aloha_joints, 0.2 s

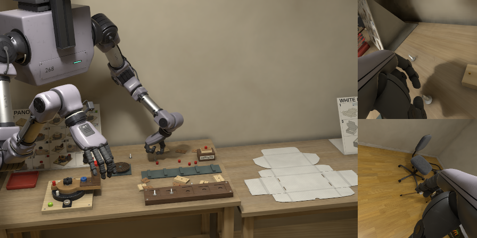R joints 19 17 123 -164 104 -171, 488 -203 1242, 0 0 -100, 100 0 0, 96, tips 15 -12 123, 26 105 124, 5 106 125, -16 106 122, -40 102 103. L joints -31 35 89 52 -92 -157, 61 465 874, 0 0 -100, 88 48 0, 5, tips 15 -32 109, 22 -61 109, 5 -43 74, -11 -40 66, -27 -38 59. Torso joints 783. Base. Camera 1451 -933 1879, -61 69 -38, 76 65 -2
[-0.537, 0.612, 1.547, 0.907, -1.603, -2.739, 0.05, 0.015, -0.032, 0.109, 0.022, -0.061, 0.109, 0.005, -0.043, 0.074, -0.011, -0.040, 0.066, -0.027, -0.038, 0.059, 0.333, 0.289, 2.151, -2.858, 1.813, -2.979, 1.00, 0.015, -0.012, 0.123, 0.026, 0.105, 0.124, 0.005, 0.106, 0.125, -0.016, 0.106, 0.122, -0.040, 0.102, 0.103, 0.783, 0.000, 0.000, 0.000]

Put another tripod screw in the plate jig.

[-0.527, 0.603, 1.533, 0.897, -1.604, -2.745, 0.05, 0.015, -0.032, 0.109, 0.022, -0.060, 0.109, 0.005, -0.043, 0.074, -0.011, -0.040, 0.066, -0.027, -0.038, 0.059, 0.333, 0.289, 2.150, -2.858, 1.814, -2.979, 1.00, 0.015, -0.012, 0.123, 0.026, 0.105, 0.124, 0.005, 0.106, 0.125, -0.016, 0.106, 0.122, -0.040, 0.102, 0.103, 0.783, 0.000, 0.000, 0.000]
